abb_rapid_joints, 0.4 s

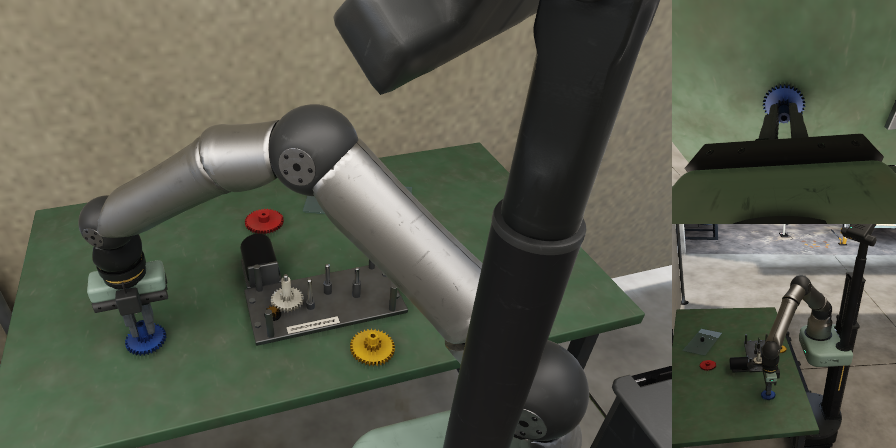R joints -46 44 10 81 -9 55 58, 408 483 34, 0 0 -100, 1 -100 0, 14. Torso joints 496. Base. Camera -287 332 750, 76 -20 -62, -26 -97 0
MoveAbsJ [-46.4,44.3,10.0,81.2,-8.6,55.3,58.0], vmax, fine, tool0;
g_MoveTo 14.5;
Set_torso [495.8];
Set_base [0.0,0.0,0.0];

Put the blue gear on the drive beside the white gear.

MoveAbsJ [-46.2,41.6,10.2,80.3,-8.1,58.8,57.8], vmax, fine, tool0;
g_MoveTo 0.5;
